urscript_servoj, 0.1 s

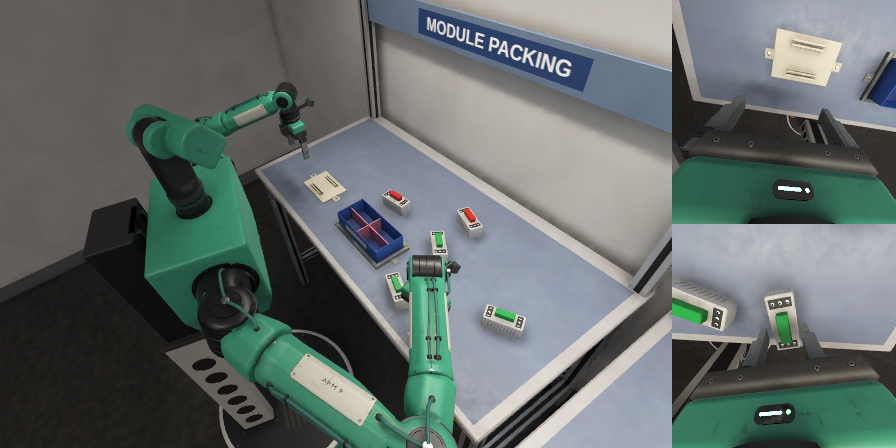R joints 80 56 -90 120 81 -85 36, 487 -243 941, 0 0 -100, 47 -88 0, 46. L joints -33 74 49 127 88 -110 -139, 354 503 1052, 0 0 -100, 24 -97 0, 110. Torso joints 663. Base. Camera 241 -691 1844, 11 69 -71, 94 -30 -15
servoj([1.3957, 0.9743, -1.5672, 2.0968, 1.4116, -1.4917, 0.6364]) # right
rq_move(148) # right
servoj([-0.5730, 1.2992, 0.8523, 2.2188, 1.5408, -1.9164, -2.4325]) # left
rq_move(1) # left
set_torso([0.663])
set_base([0.000, 0.000, 0.0000])

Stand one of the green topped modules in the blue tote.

servoj([1.3819, 0.9727, -1.5866, 2.0885, 1.3889, -1.4673, 0.6339]) # right
